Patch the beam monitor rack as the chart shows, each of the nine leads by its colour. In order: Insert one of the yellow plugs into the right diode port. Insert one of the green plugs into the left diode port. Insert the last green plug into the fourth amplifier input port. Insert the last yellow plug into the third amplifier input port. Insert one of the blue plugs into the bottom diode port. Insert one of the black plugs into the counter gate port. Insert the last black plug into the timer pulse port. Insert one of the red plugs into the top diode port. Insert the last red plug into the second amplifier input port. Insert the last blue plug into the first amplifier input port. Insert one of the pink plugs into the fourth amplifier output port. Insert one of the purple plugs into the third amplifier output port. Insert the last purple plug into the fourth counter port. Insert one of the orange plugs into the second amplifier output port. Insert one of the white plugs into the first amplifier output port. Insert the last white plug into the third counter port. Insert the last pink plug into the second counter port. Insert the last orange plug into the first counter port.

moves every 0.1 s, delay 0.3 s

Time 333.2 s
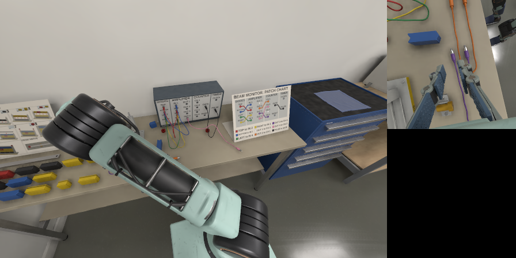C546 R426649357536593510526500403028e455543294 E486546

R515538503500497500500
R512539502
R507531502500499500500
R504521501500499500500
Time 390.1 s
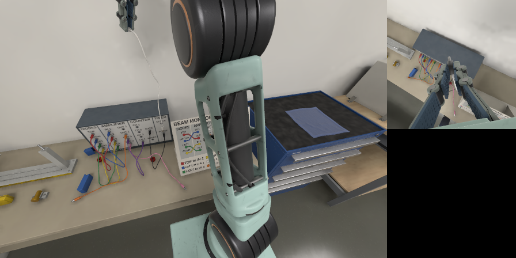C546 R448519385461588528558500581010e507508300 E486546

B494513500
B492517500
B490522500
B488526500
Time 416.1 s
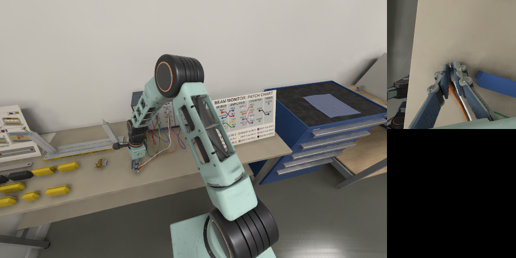C546 R421670341474594480439500579011e492537331 E486546

R501500501
R505500505
R509501508
R507502507
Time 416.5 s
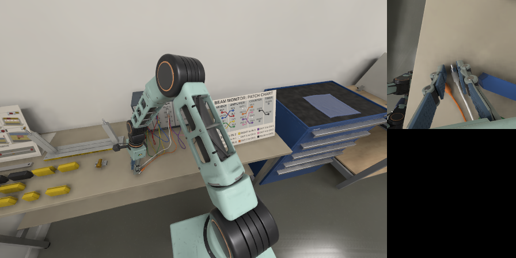C546 R421670340474594480437500577024e492537331 E486546

R502503503
R499502500500499499500
hold
R500501500500500500500
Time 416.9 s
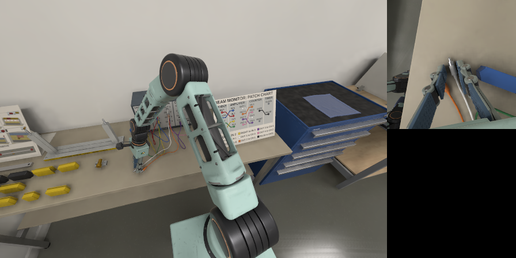C546 R424671343474594479437500578024e494537332 E486546

hold
R500501500500500501476
hold
R500501500500500500500
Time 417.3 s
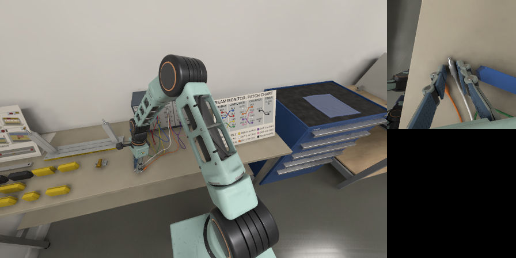C546 R424671343475595479436500577024e494537332 E486546

R499501500
hold
hold
hold
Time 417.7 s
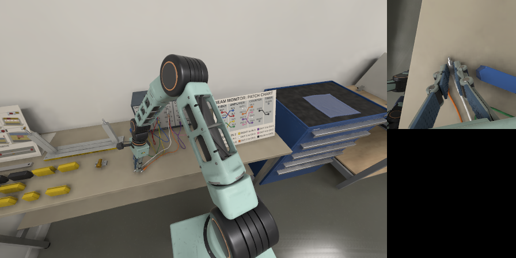C546 R424671343475594479436500577011e494538332 E486546

hold
R500492500e499494495
R500482500
R500469500
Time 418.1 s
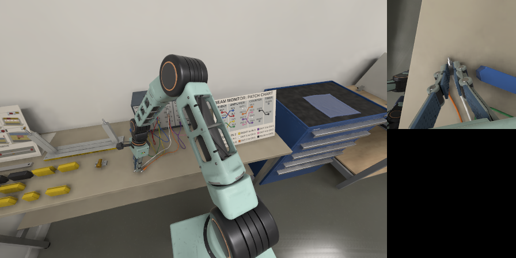C546 R424671343475594479436500577011e494538332 E486546

R501458500
R506448503499503500500
R514446507499507500500
R528452515498515501500
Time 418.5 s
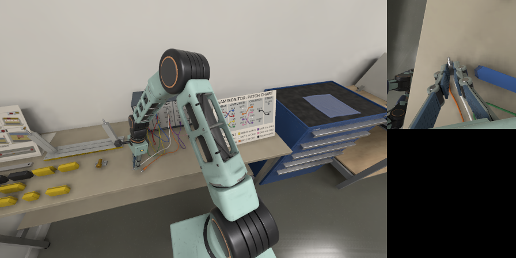C546 R424664343475594479436500577011e496533329 E486546

R540460523496522502500
R546467526495525503500
R547471528495526503500
R547476531496528502500
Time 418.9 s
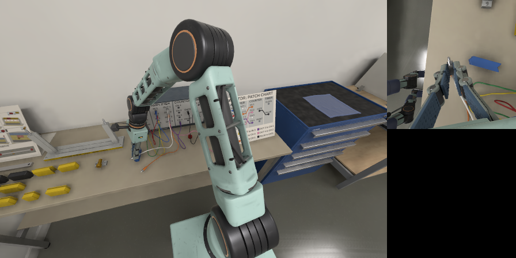C546 R433639348470594483450500587011e510516317 E486546

R546482534497530501500
R541490536499531500500
R536495537500531499500
R532500537501531498500
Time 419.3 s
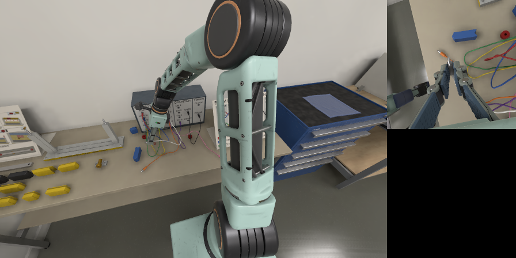C546 R452627361461592492489504599011e522510308 E486546

R530502536502531497500
R528504535501531496500
R526504534501531497500
R521504535500531497500
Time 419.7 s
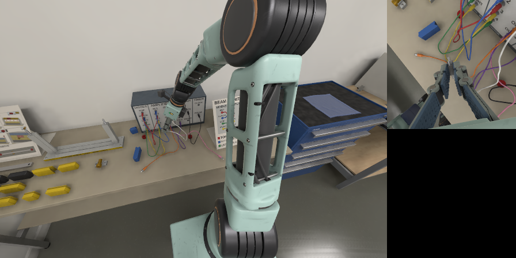C546 R468626377462592510535504594011e523508305 E486546

R516505536499531497500
R509515534499531497500
R504528531499530498500e465518520
R501540529500527499500
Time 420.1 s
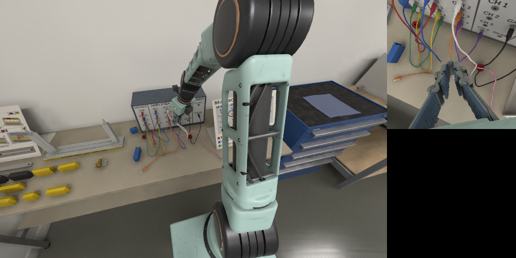C546 R477627390473593523570502572011e519509307 E486546

R499546528500522499500
R498536525500513499500
R496521521500506499500
R497509512501502500500
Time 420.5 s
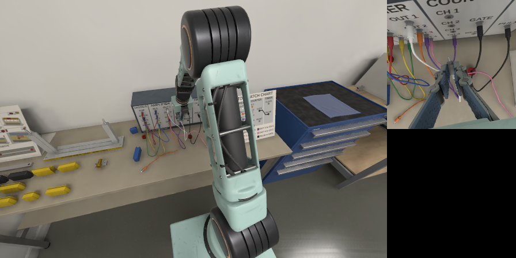C546 R480641406489595530595501531011e503521319 E486546

hold
hold
hold
R499500505
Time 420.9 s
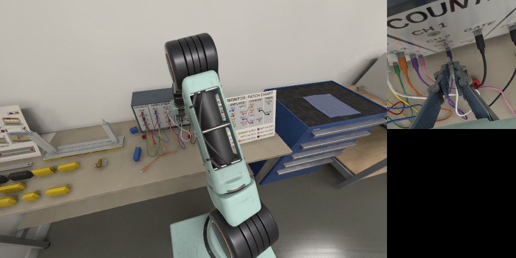C546 R479649413493595531597500522011e499526324 E486546

R498500509
R497500511499500500500
R497500511
R498500509
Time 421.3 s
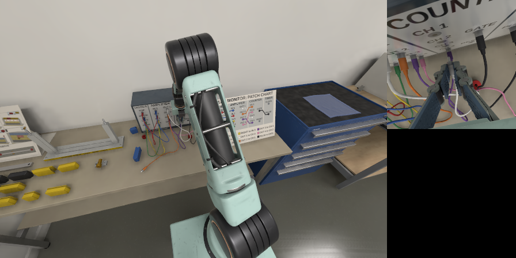C546 R478649415493595532597500523011e499527326 E486546

R499500508
R498499509
R498499511
R498501512
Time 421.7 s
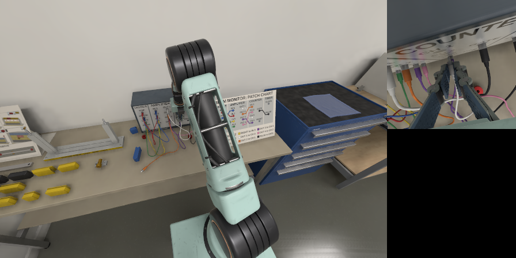C546 R477649418493595531597500523011e498530327 E486546

R498502512
R498500512
R498497509
R498498510
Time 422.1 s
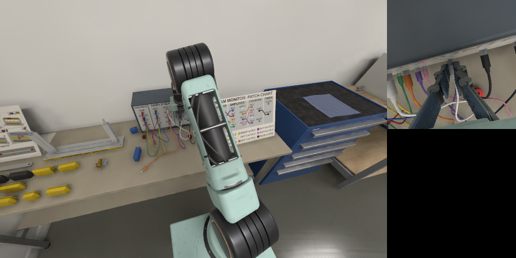C546 R477649421493595529597500523011e498532330 E486546

R498500510
R499500507
R499500504
R500500501
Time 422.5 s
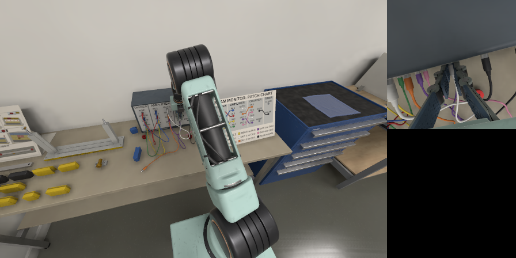C546 R476649422493596528597500523011e498533331 E486546

R501500498
R501500497
hold
hold
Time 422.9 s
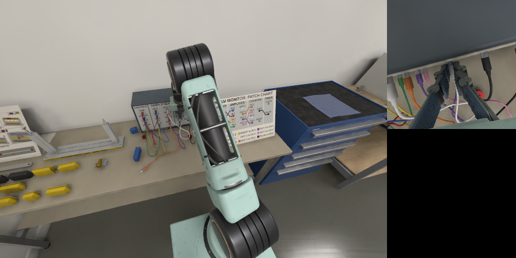C546 R476649421493595530597500523011e498532329 E486546

R501499498499500500514
hold
hold
hold
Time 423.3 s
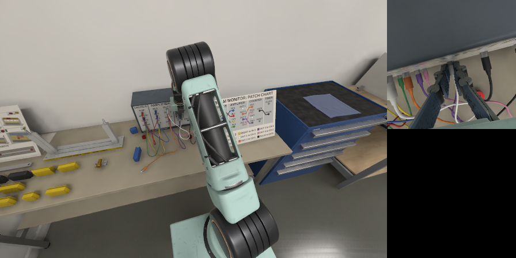C546 R477649421492595531597500523011e498531328 E486546

hold
hold
R501494496500500500503
R502486491
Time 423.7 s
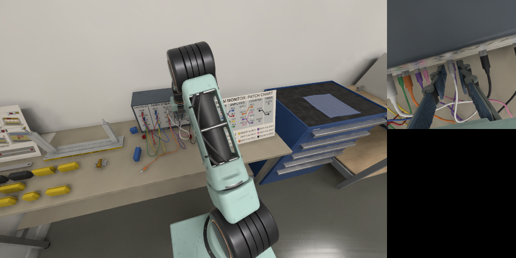C546 R477649420492595530597501523025e499531329 E486546

R504478481500501500500
R507475473500505500500
R508470473499515500500
R509467477498524500500
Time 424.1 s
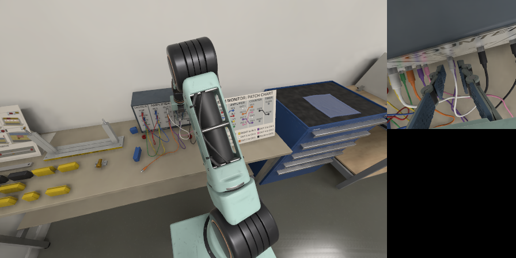C546 R477645418492595531597501523028e499528326 E486546

R511475482497529500500
R515486484498531500500
R519498483499530499500
R522505480499530499500
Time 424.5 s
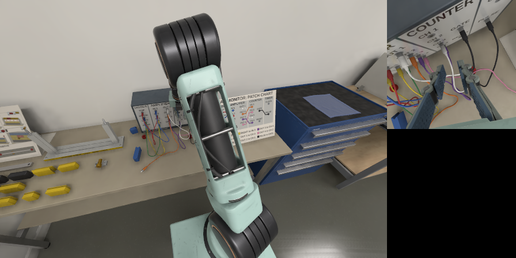C546 R481631407500595531600501497028e498518314 E486546

R524508479499531499500
R524509480499531499500
R523508481499530499500
R522507483500530499500
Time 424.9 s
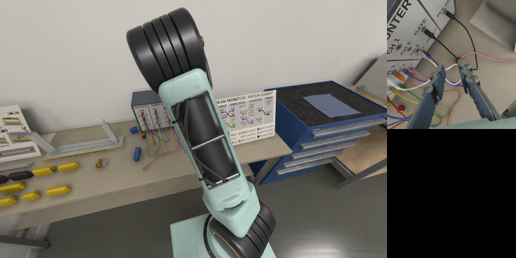C546 R491631398515595526585501448028e490517306 E486546

R521507484500530499500e484509499
R522507484500531500500e485510502
R523507483499531500500
R524507483499530499500
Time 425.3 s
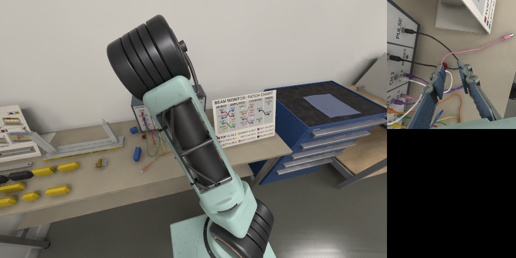C546 R500634391525595518559500419028e485519305 E486546

R523508483499529499500
R523508483499530499500
R524508483499531499500
R525509483499530500500
